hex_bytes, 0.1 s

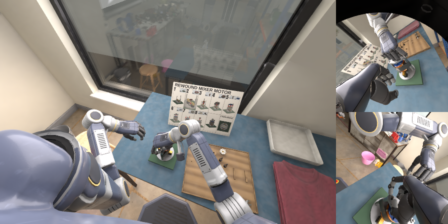R -32 630 259, 0 100 -1, -100 0 10, 0, tips 8 37 105, 28 56 107, 7 45 72, -10 41 64, -22 40 58. L -159 610 319, 20 98 3, -97 21 -13, 19, tips 15 -30 125, 21 -64 125, 4 -65 126, -12 -65 122, -28 -67 109. Base. Camera 764, 0 77 63, 100 0 0

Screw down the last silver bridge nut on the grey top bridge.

800800800800800800FFF8107F7800800800800800800800800800800800800800800800800800800800CC6800800800800800800800800800800800800800800800800800800
